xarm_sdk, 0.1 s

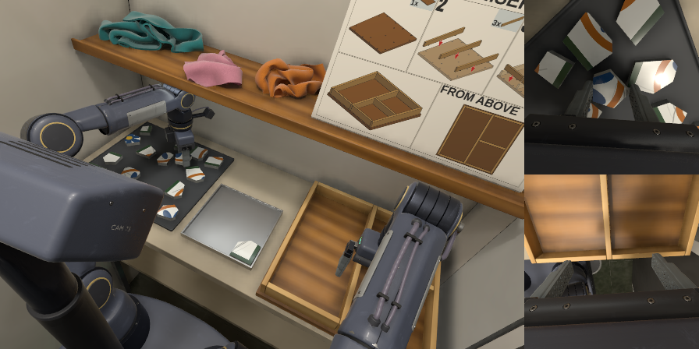R 279 -361 173, 0 0 -100, 0 -100 0, 110. L 516 231 42, 1 0 -100, -66 -75 -1, 50. Base. Camera -87 -225 717, 68 21 -70, 41 -91 12
right.set_servo_cartesian([278.8, -361.5, 172.9, -180.0, 0.1, -0.1])
right.set_gripper_position(850)
left.set_servo_cartesian([515.5, 230.5, 41.5, -179.4, -0.3, -41.6])
left.set_gripper_position(388)
base.move(0.0, 0.0, 0.0)

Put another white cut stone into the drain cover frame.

right.set_servo_cartesian([278.8, -361.5, 172.9, -180.0, 0.0, -0.1])
left.set_servo_cartesian([491.7, 183.8, 42.4, -180.0, -0.4, -38.1])
left.set_gripper_position(358)
